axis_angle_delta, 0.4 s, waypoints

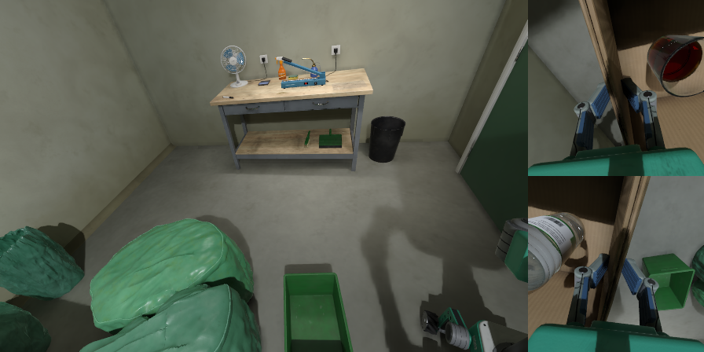R 530 -229 745, -1 0 -100, 1 -100 0, 20. L 528 91 744, -1 1 -100, 1 -100 -1, 17. Base. Camera 499 -632 1606, -66 -43 -62, -43 89 -16

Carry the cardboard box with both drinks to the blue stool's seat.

right position: 0.0 0.0 -7.0; rotation: -0.15 -0.50 -0.85 0.6; gripper: 0.0
left position: 0.0 0.0 -7.0; rotation: -0.58 -0.75 -0.32 0.7; gripper: 0.0
base: 0.1 0.0 0.0
